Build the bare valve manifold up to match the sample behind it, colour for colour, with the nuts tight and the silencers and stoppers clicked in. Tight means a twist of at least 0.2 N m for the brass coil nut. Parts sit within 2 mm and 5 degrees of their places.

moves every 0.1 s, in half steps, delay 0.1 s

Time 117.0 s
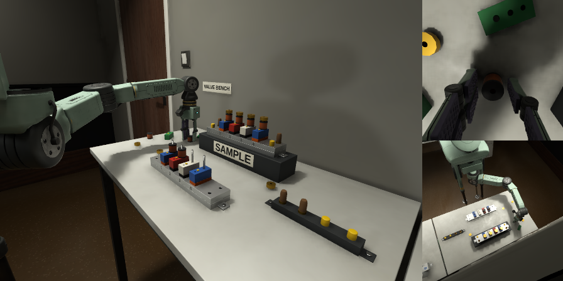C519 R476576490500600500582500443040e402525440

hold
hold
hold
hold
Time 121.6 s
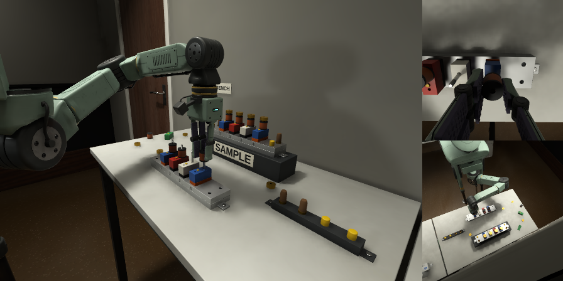C519 R495555381500600500565500424024e423505433

hold
hold
R500512500497500503500
R498522499495502506500
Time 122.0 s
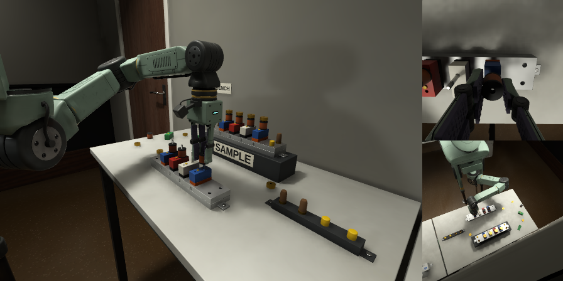C519 R495555381500600500565500424024e423505433

R498522499
R498514499497500503516
hold
hold
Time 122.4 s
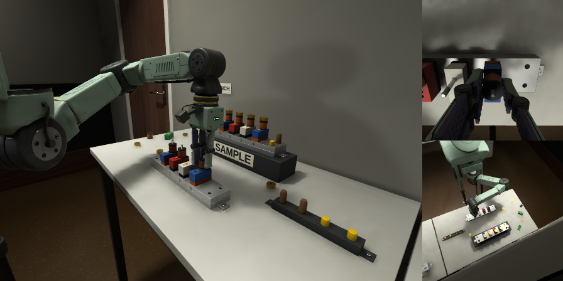C519 R495559381497600497565500424028e423507434

hold
R500500500
hold
hold
R500478500
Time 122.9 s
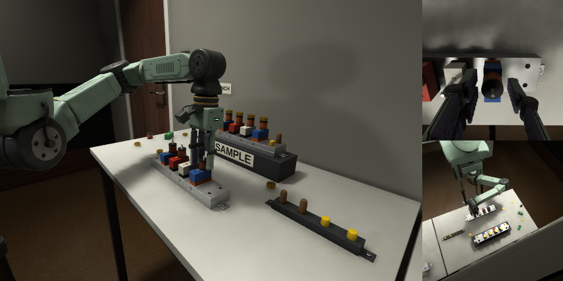C519 R495559381497600497565500424040e423507434

R499452502
R491426514501498498500
R480418533501496498500
R463440570500492500500
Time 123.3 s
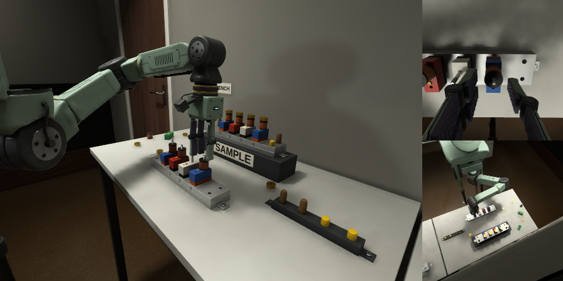C519 R494548382498600498565500424040e420502433

R446468606500486500500e406508516
R434494627500484500500e391522516
R428502630502484501500e390526510
R428508627502486501500e390508495
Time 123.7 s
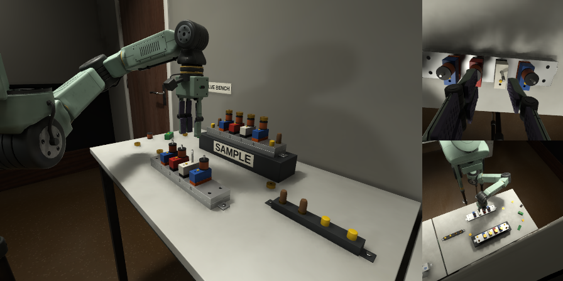C519 R482542404499600497572499431040e398506435

R427512626503484500500e392500486
R427516629503484500500e406508485
R431518624502486501500e421498479
R432522626502484501500e433496478
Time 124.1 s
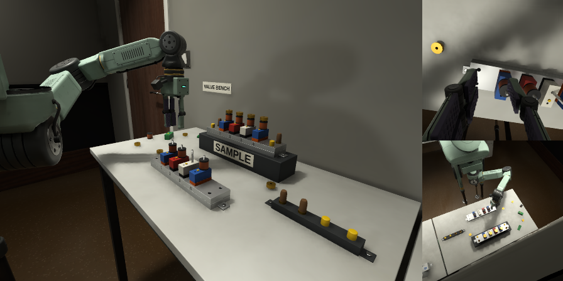C519 R466544431499600498580499439040e378507432

R431520627503484500500e444506482
R431526624503484500500
R428530622503484500500
R426534623503484500500
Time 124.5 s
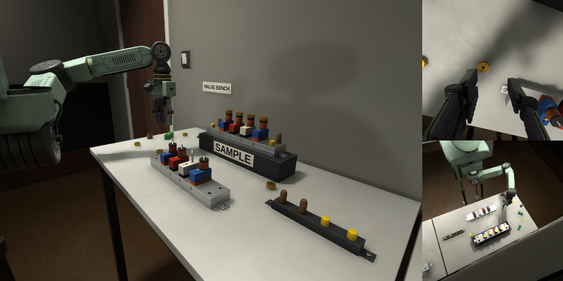C519 R451549457500600498586499449040e368511429

R429532620503486500500
R432534620504486501500
R436534615504486501500
R441540609504486501500
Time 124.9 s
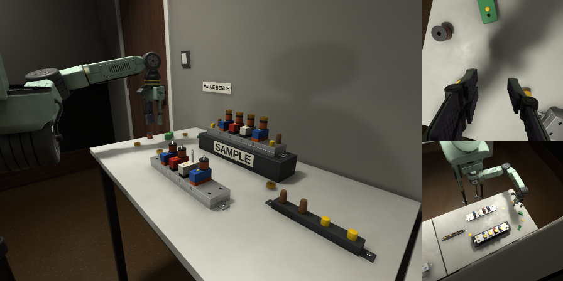C519 R435556482500600499591499459040e366516430

R451544597503488500500
R466542573503492500500
R480538546504494501500
R492530522
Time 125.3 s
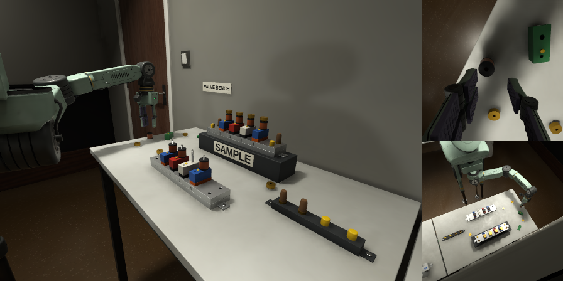C519 R425564500501600499594499466040e369520432

R501520506
R503510500
R501504498500500500500
hold
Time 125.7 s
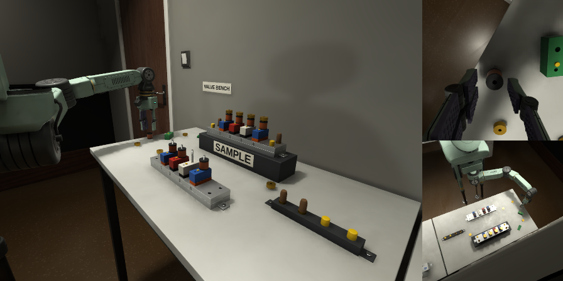C519 R425568501500600500594500467040e369521432

hold
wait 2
R503512497
R502524494
R499534494
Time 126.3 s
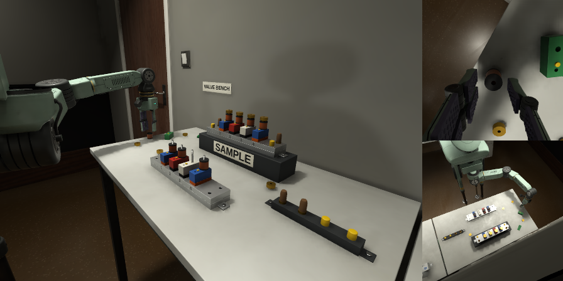C519 R425570501500600500594500467040e368523432

R498534496
R498528499
R500520500
R500510500
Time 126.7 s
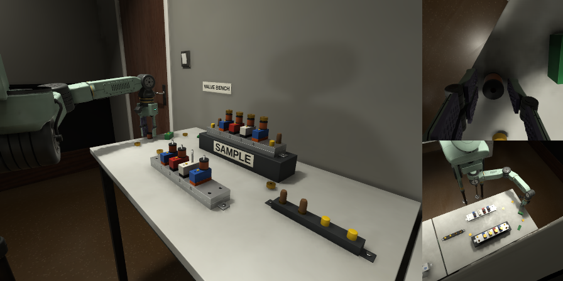C519 R425576500500600500594500467040e367526432

hold
hold
R500500500500500500473
hold
hold
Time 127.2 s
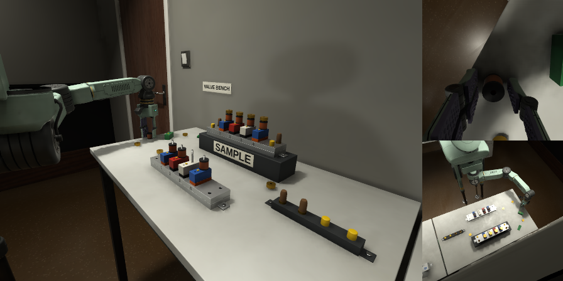C519 R425577500500600500594500467034e367526432

hold
hold
hold
hold
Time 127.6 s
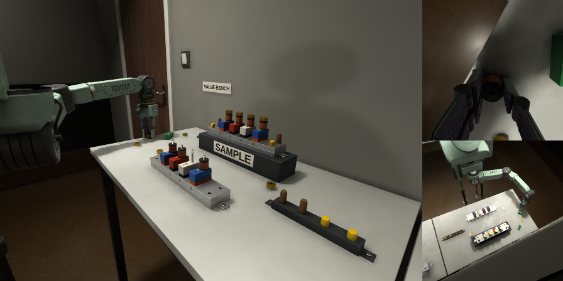C519 R425577500500600500594500467025e367526432

hold
hold
hold
R506480489500502500500
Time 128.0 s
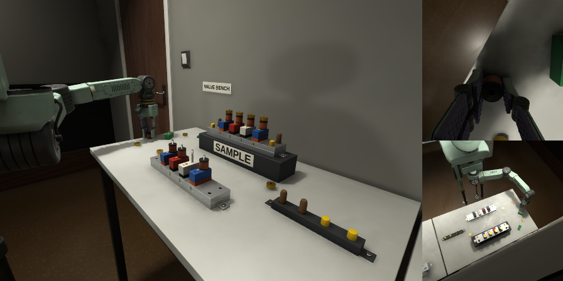C519 R425577500500600500594500467024e367526432

R515460476500504500500
R528448451500506500500
R540448427500510500500
R554448404500514500500
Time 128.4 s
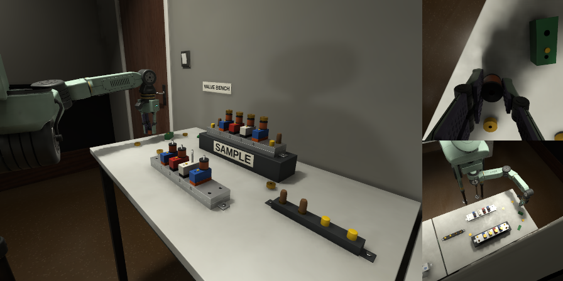C519 R430567491500600501593501462024e365521430

R562450388497516500500
R568454380497516500500
R571460380497516500500
R570464378498516499500
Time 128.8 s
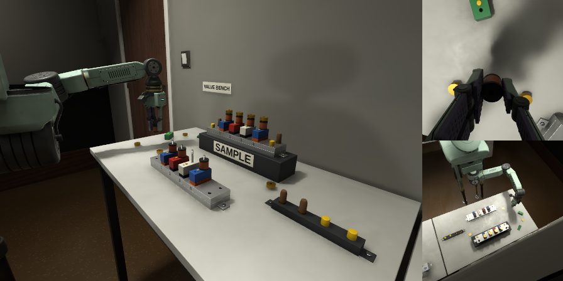C519 R445558467500600501588501452024e365515429

R567466379498516499500
R569466376497518500500
R570466378497518500500e548466508
R569468376496518499500e555466509
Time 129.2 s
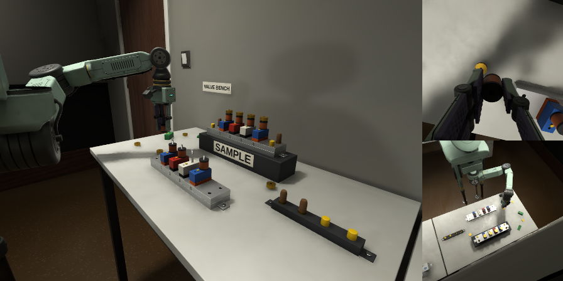C519 R459551442500600501581501441024e372509430

R568468372497516497500e562464507
R566472373498516499500e570464506
R566476373498518499500e581464505
R570482371497518500500e594464503
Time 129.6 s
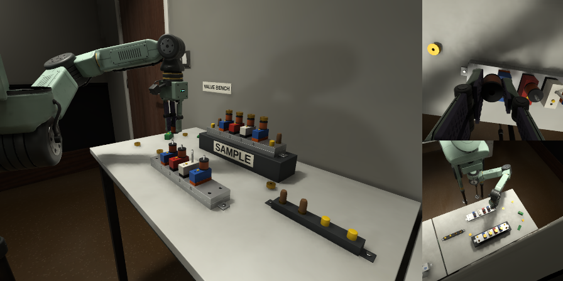C519 R473545415500600501573501432024e387501432

R568488377497516500500e601470498
R558496395498514499500e599502506
R540506424498512499500e576520511
R522518458
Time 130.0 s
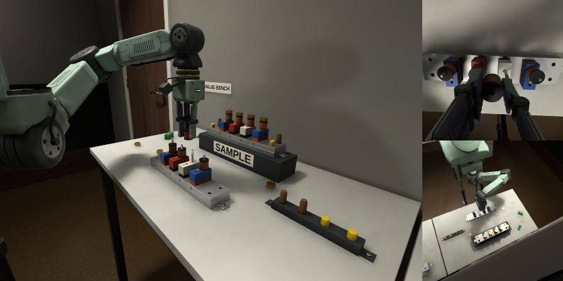C519 R485544394500600501566501424024e406499433

R510526482498502499500
R502522494
R501512498
R502504501
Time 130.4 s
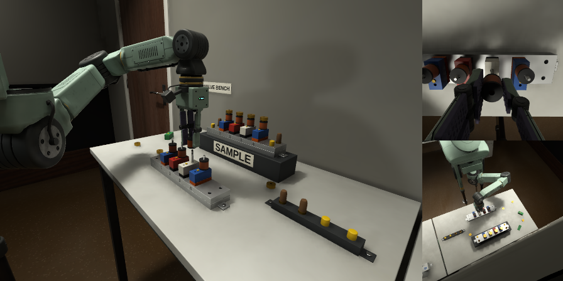C519 R487548391500600500565500424024e408501434

hold
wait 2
R500512500
R500522500
R501518498
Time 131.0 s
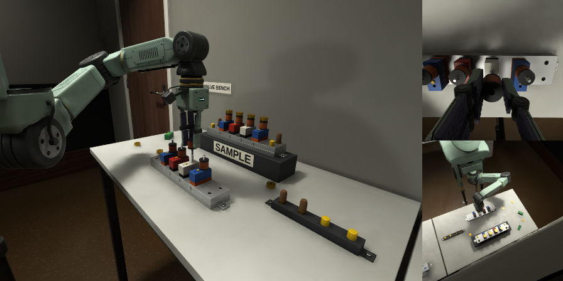C519 R487550391500600500565500424024e408502434

hold
hold
hold
R499514502
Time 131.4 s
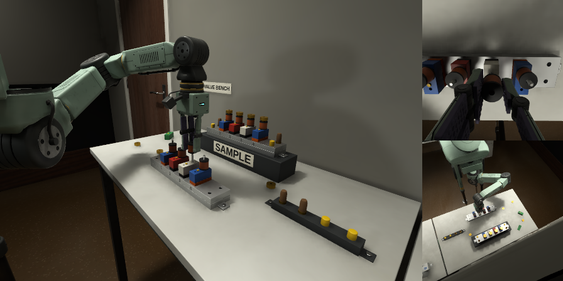C519 R487551391500600500565500424024e409502434

R497526500
R498522499
hold
hold
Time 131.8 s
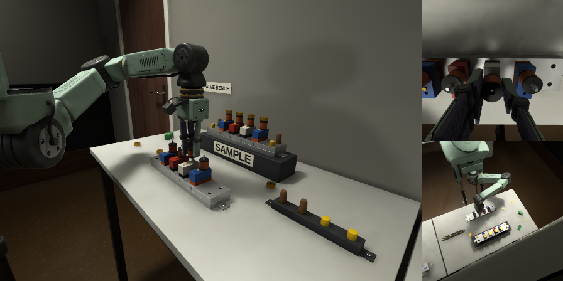C519 R487555391500600500565500424024e408504435

hold
R499514502
R499526502
R502526501
R500518500500500500516
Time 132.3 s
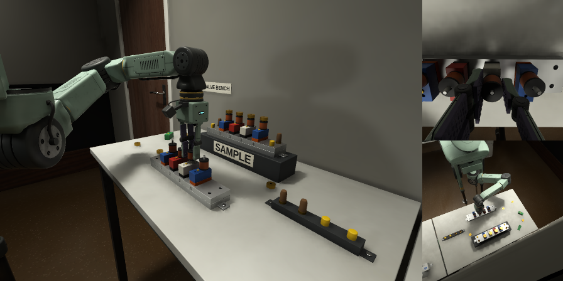C519 R487559391500600500565500424024e408506435

hold
R500504500
hold
R500500500
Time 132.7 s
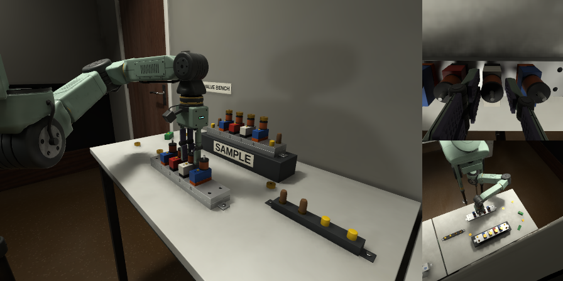C519 R487560391500600500565500424041e408506436

hold
hold
hold
R500480500
R500454500
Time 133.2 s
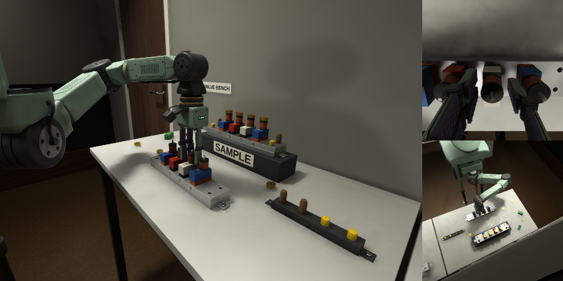C519 R487559391500600500565500424040e408506436

R506428499500492500500
R517418498500478500500
R542436493502446501500e541462479
R566464492500414500500e569484482
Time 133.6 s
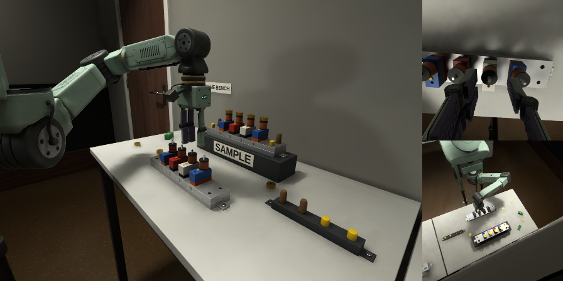C519 R491544391501600500578500438041e412498432

R579488490500398500500e577492483
R580502491500396500500e578504484
R579512490500396500500e572498479
R580520491500396500500e572510482
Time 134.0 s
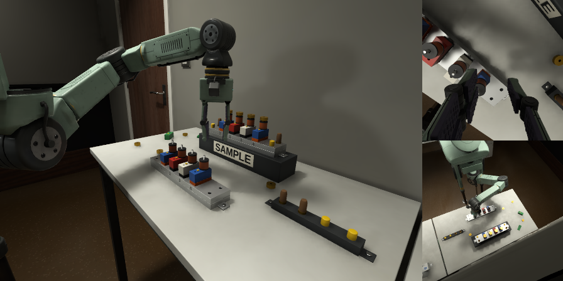C519 R507543389499600500600501508040e428498429

R579524490501398498500e568508478
R581528490501394498500e568516478
R579534490501396498500e566520477
R580540491501396498500e564516473
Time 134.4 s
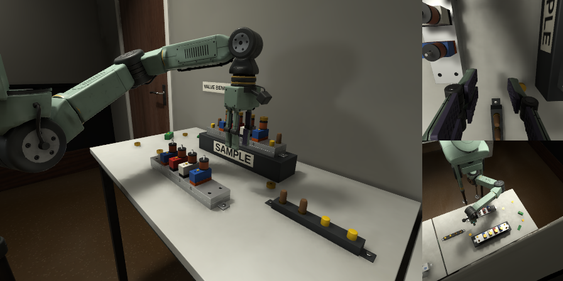C519 R524549387499600500567501574040e443501424

R577546491501398498500
R577550491501400498500
R569560492501410498500
R558568493503426497500
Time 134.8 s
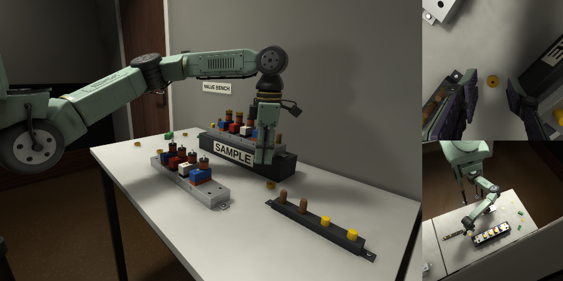C519 R540559385498600499502501600040e456503417

R535566495503454497500
R513552497
R501534498
R498522499
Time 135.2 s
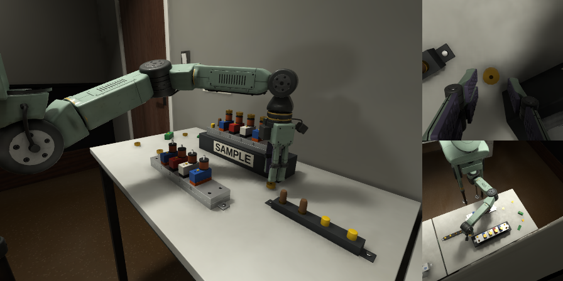C519 R545570384499600500482500598041e460507416

hold
hold
hold
R503516500
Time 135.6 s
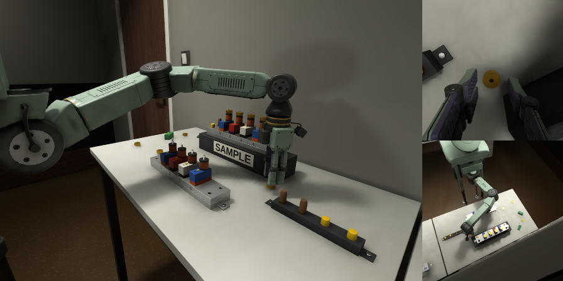C519 R544572384500600500482500598041e460508416

R503532500
R501532498
R501518498
R500508500
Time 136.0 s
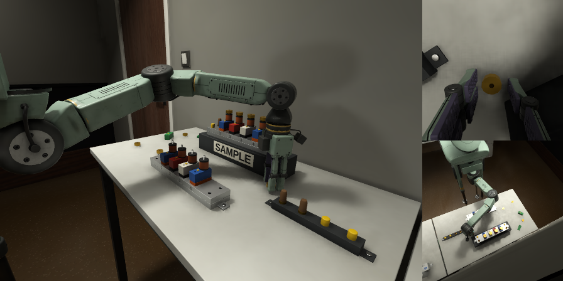C519 R545577384499600500482500598041e460510416

hold
hold
R500500500500500500473
hold
hold
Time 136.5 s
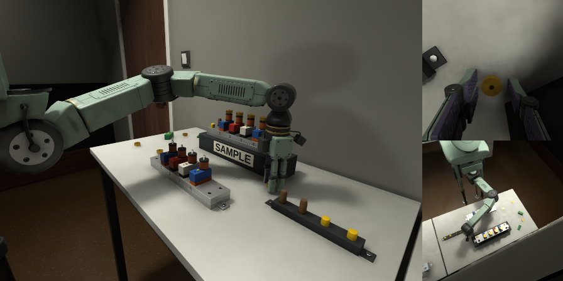C519 R545578384500600500482500598038e460511416

hold
hold
hold
hold
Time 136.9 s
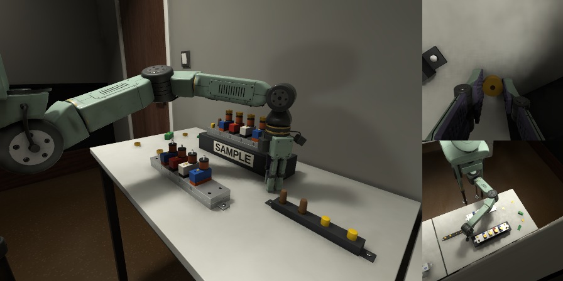C519 R545578384500600500482500598025e460511416

hold
hold
hold
R496480499500498500500
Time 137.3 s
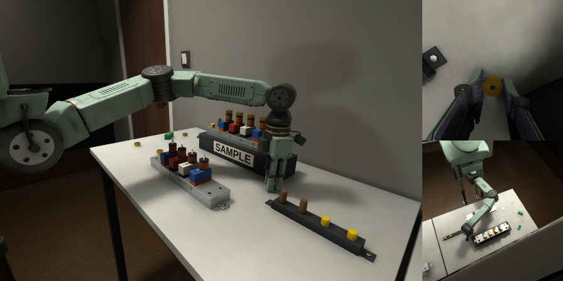C519 R545578384500600500482500598024e460511416

R486458498500496500500
R464442496500490500500
R441438496499482502500e454480527
R420432493499474502500e442490538
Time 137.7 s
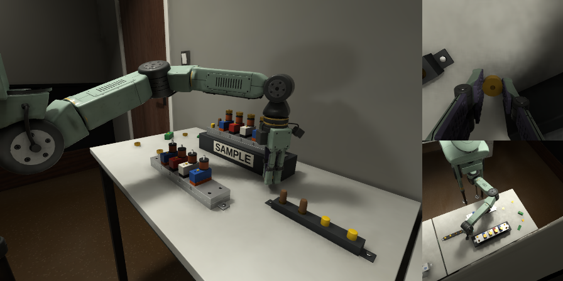C519 R540569384500600500477500597024e454505419

R407428493499470502500e436494540
R399430494499468502500e426476532
R394436493500466503500e423470527
R390442495500466503500e425488528
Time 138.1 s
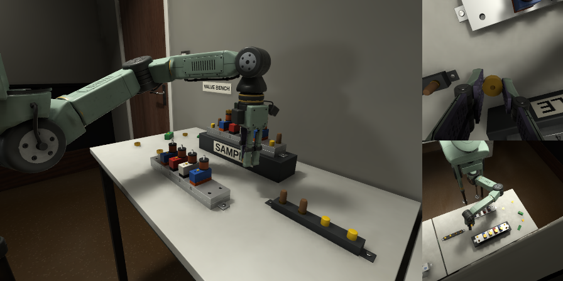C519 R520554382501600500456501590024e439501426

R389448496499466502500e420492527
R404468496497470503500e427490520
R429490495499476504500e447488511
R460512498499486504500
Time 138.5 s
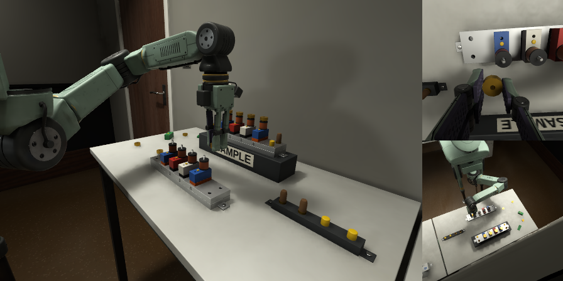C519 R499545381501600500437501578024e423499430

R486522501
R499520502
R500512500
R500504500
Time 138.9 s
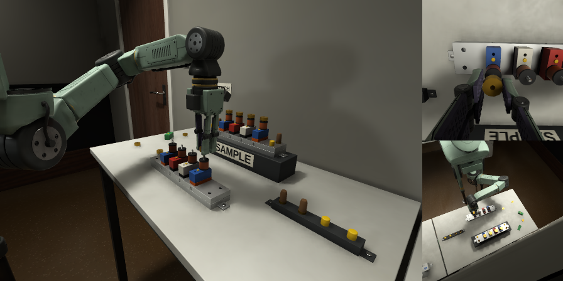C519 R496549381499600499434500575024e422500431

hold
hold
hold
R500514500
R497526500
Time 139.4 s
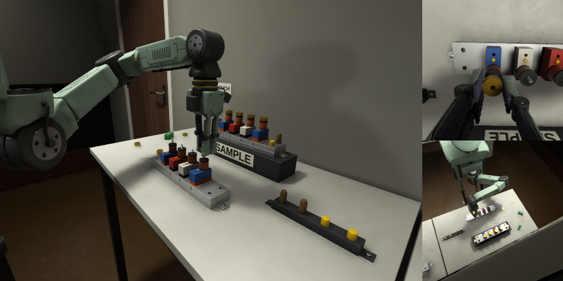C519 R496549381500600499434500575024e422501432

R497520500
hold
hold
R498504499
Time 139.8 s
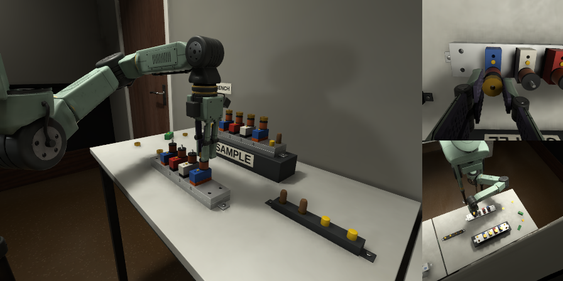C519 R496553381500600499434500575024e422502432

R498506499500508500500
R500508497500548500500
R500508497500592500500
R498508499500614500500
R498506499500618500500e514536509
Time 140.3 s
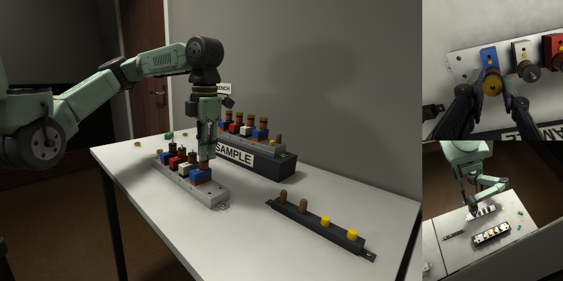C519 R496553381500600500472500596024e425508434

R498506499500620500500e509524505
R498506499500622500500e500502500
R500506500500622500500e500502500
R500506500500622500500e497498500
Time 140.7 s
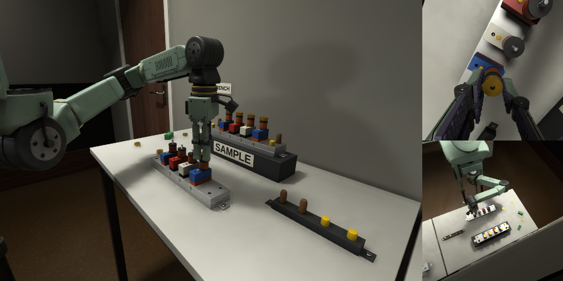C519 R496553381500600500555500584024e425510434

R500506500500620500500e502506501
R499506502500620500500e499504502
R499506502500622500500e499504502
R499506502500618500500e499502502
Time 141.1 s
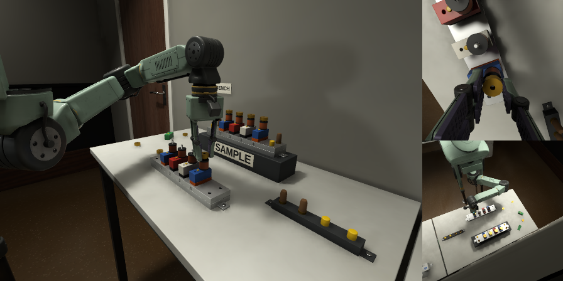C519 R495553381500600500599500512024e425510434

R500506500500622500500e496494499
R502506501500622500500e503504500
R502506501500618500500e499504502
R500506503500622500500e500508503
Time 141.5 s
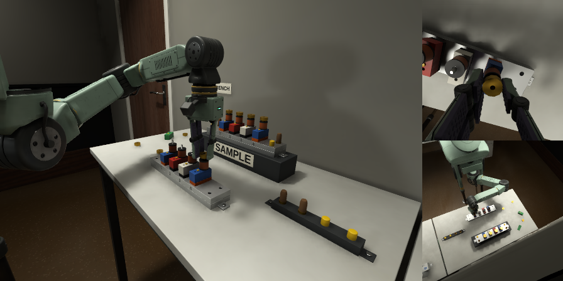C519 R495553381500600500573500432024e425510434

R502506501500620500500e497498500
R502506501500618500500e502512504
R502506501500620500500
R502506501500612500515
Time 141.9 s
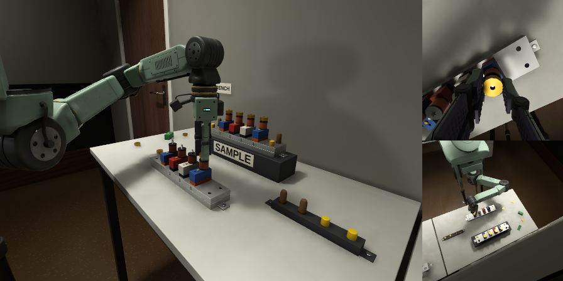C519 R495553381500600500496500400024e427513435

R502506501500574500509
R502506501500528500500
hold
R498498499500492500500
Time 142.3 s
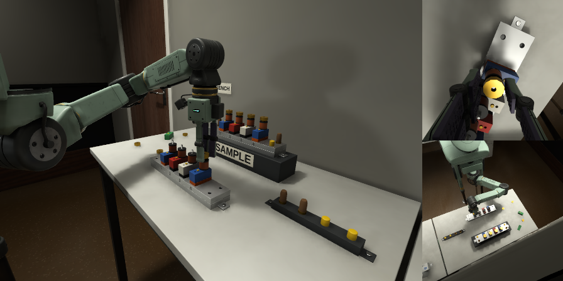C519 R496554381500600500454500411039e428518436

R500498500500450500500
R500498500500406500500e481458495
R500498500500384500500
R500498500500380500500
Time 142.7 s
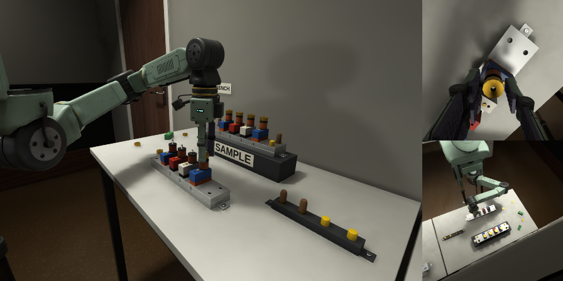C519 R495553381500600500498500400033e425510434

R499500502500380500500e475446487
R499500502500378500500e477450486
R500498500500380500500e489476494
R501500498500380500500e500498500
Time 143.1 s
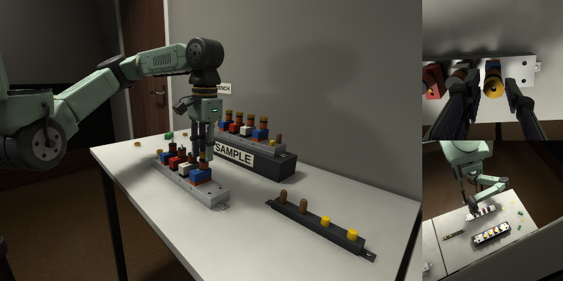C519 R495553381500600501576501435033e422501432

R501502498500382500500e500500500
R500500500500380500500e500506503
R500498500501378498500e499504502
R500500500500378500500e497498500
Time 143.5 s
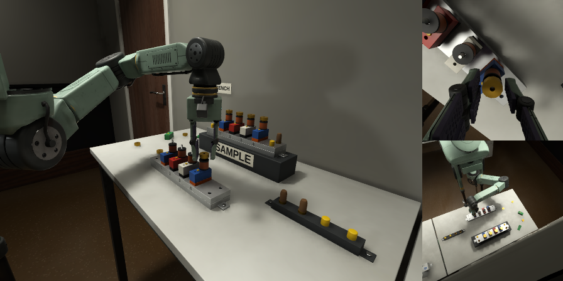C519 R495553381500600500599500516033e422502432

R500500500500380500500e500500500
R500500500500378500500e500500500
R500500500500382500500e502504501
R499500502500380500500e502504501
